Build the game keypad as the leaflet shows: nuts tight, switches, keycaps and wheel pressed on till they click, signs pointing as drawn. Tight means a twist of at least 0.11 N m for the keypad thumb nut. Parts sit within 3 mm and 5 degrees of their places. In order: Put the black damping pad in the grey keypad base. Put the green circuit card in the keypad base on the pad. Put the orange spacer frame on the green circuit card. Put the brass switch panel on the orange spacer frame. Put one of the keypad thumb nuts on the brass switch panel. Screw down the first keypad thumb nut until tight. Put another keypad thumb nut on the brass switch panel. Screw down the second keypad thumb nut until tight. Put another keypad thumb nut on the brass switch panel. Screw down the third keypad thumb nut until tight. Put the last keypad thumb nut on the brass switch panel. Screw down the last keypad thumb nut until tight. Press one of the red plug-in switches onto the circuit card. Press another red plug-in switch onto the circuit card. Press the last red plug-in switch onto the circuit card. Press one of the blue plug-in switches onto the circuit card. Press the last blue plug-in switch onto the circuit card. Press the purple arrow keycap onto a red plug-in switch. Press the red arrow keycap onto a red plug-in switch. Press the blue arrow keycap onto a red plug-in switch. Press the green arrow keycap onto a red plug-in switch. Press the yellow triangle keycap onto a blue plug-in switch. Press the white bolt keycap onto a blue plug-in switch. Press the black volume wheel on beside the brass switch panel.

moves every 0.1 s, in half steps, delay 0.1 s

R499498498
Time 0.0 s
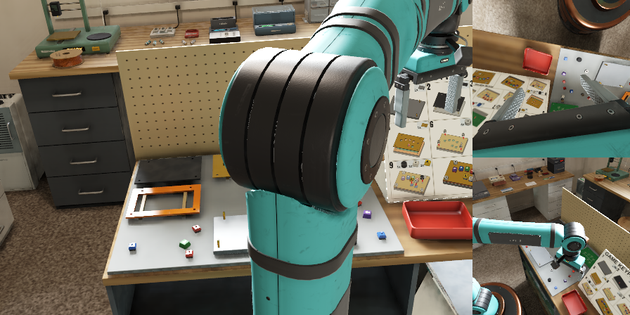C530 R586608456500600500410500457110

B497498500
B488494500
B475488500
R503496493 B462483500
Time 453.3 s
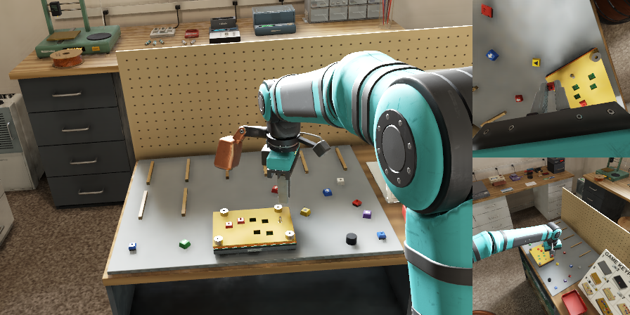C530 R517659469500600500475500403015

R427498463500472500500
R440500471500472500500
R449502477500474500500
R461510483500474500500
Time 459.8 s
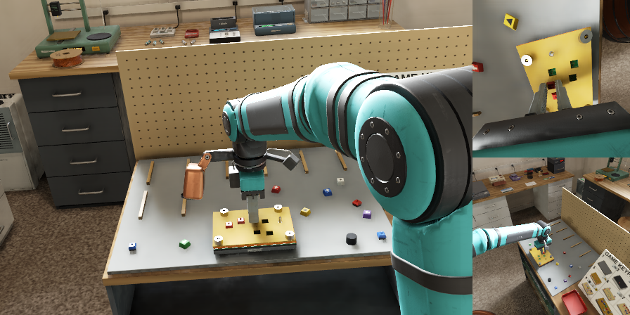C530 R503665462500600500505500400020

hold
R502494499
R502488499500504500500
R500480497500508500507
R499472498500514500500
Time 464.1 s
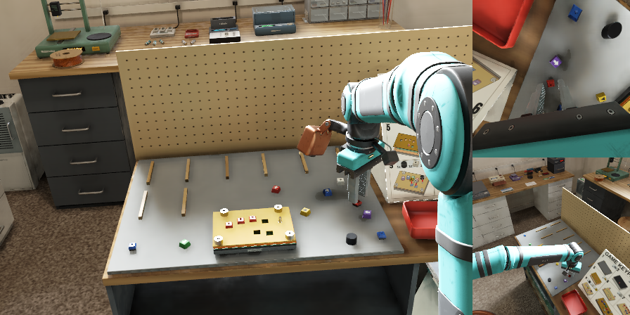C530 R563667480499600500426499432027

R501510502500506500500
R500514500500506500500
R500514500
R499512498
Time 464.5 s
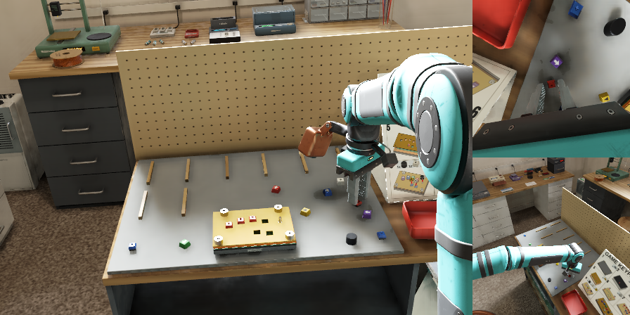C530 R563670480499600500424499435027

hold
hold
hold
R499498498502500499493
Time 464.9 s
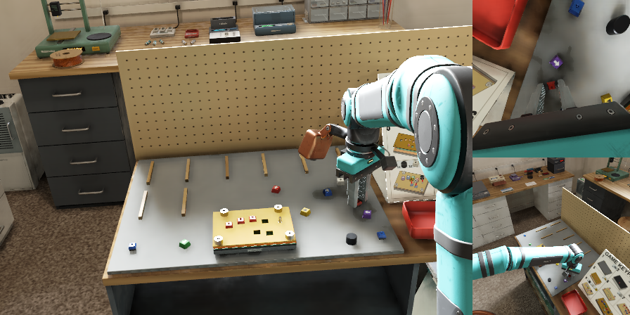C530 R563671480499600500424499435027

hold
R499498498500500500493
R499498498500500500500
R500498497500500500494
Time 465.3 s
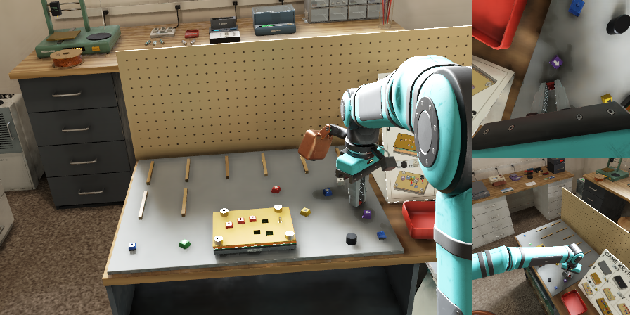C530 R563671481499600500424499435015

hold
R500496497500500500494
R499496498500500500504
hold
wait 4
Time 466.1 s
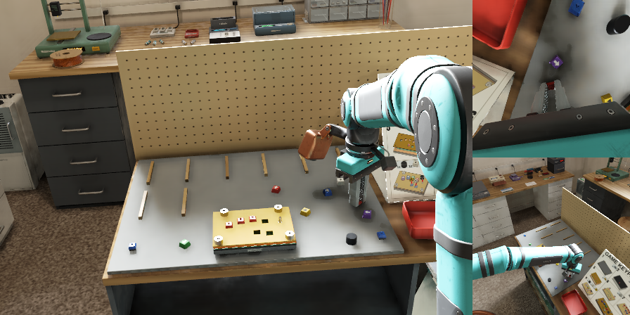C530 R563671481499600500424499435015

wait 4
R499488498500498500500
R499476498500492500500
R497460500500486500500
R497450500500480500500
R497450500500478500500
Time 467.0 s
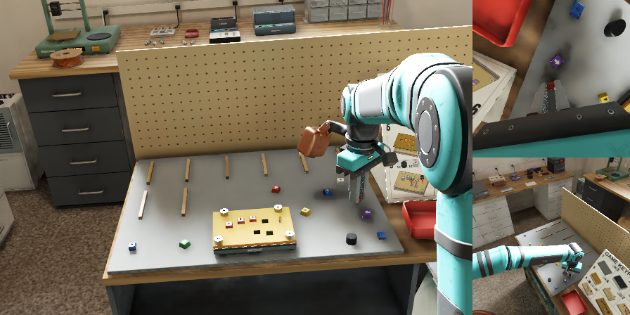C530 R562667481499600500428499431015

R497456500500476500500
R492468496500474500500
R485478493500474500500
R472486488502474499500
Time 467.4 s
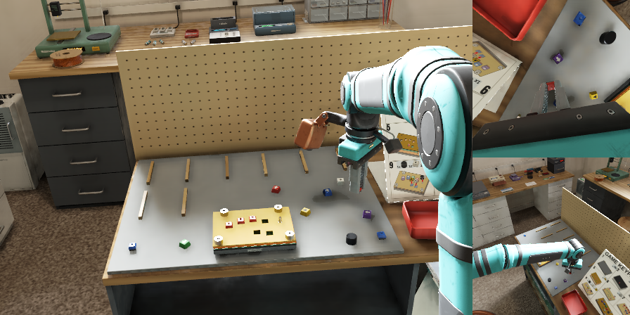C530 R562661481500600499438499422015

R458490483500474500500
R444492476500472500500
R430492471500472500500
R420494466501474502500
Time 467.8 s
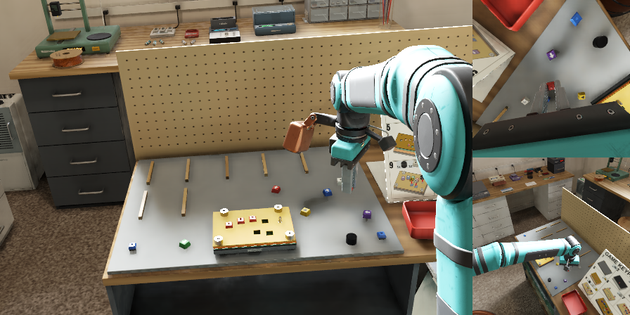C530 R554660478500600500450500414015

R409494461501474502500
R405492459501474502500
R401492460500474500500
R399492461500472500500
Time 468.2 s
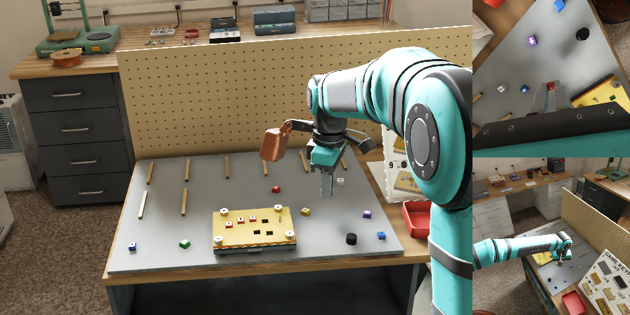C530 R540660472500600500462500407015

R397492462500474500500
R399494461500474500500
R402496462498474501500
R410498466498472501500
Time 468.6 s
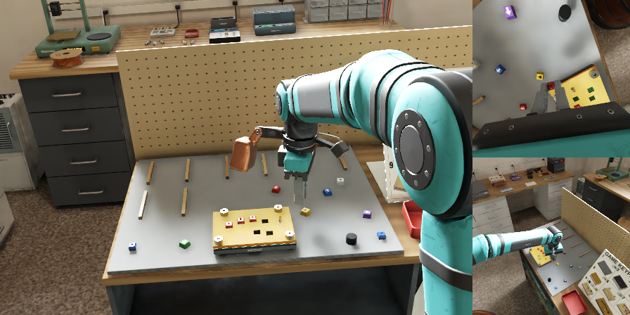C530 R525659467500600500476500403015

R420498471500472503500
R434498476501472502500
R446500479501474502500
R458510483500474500500
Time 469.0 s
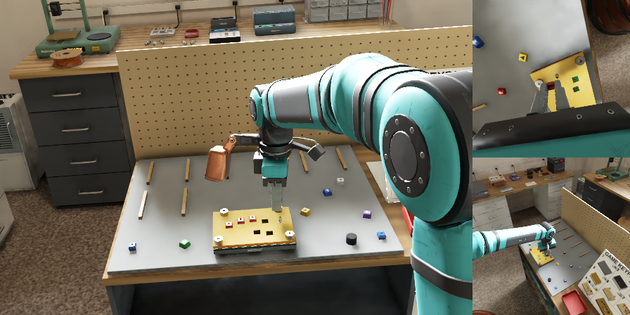C530 R514659463500600500490500400015

R470518485500476500500
R479524488500480500500
R487522492500484500500
R494516495
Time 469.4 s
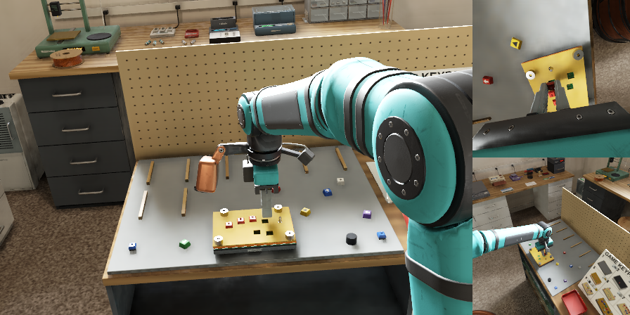C530 R509662461500600500502500400015

R498508497500494500500
hold
hold
hold
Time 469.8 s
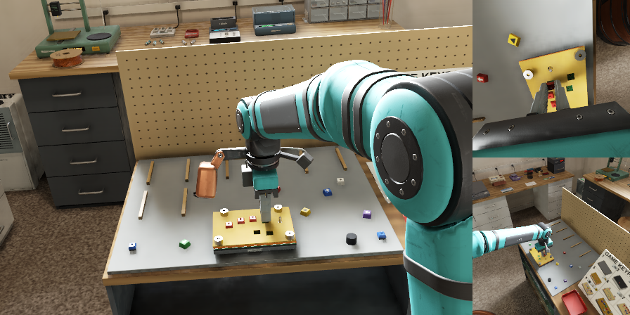C530 R509664461500600500505500400014

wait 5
R499498498500500500490
R499500498
R499502498
R497504500
R497506500
R497506500
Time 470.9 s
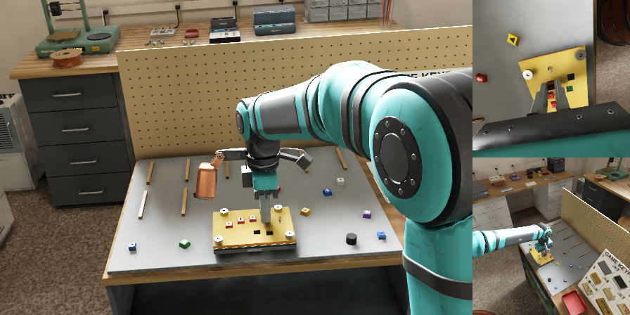C530 R509665461500600500505500400014

R499506498
R499506498
R500508497
R499508498
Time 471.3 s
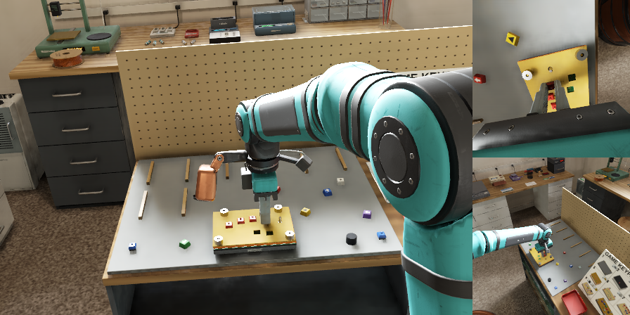C530 R509666461500600500505500400014

R499508498
R499508498
R499508498
R498510497
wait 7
R498510497498500501509
